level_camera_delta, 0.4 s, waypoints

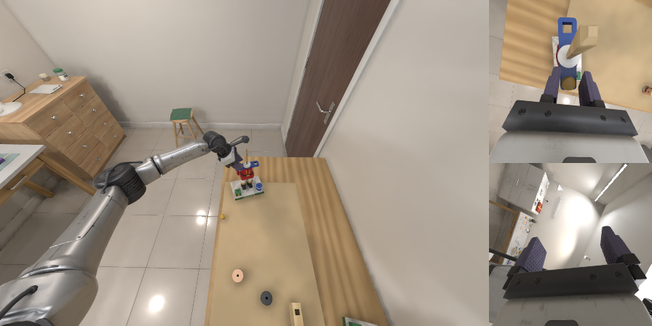R 83 -155 -465, -81 20 -56, 15 -84 -52, 94. L -27 592 476, 53 85 5, 9 0 -100, 33. Base. Head 25 51. Camera 833, 0 78 63, 100 0 0

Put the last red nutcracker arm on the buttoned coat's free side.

R500500500500501500500 L493485469500500500510 B500500500
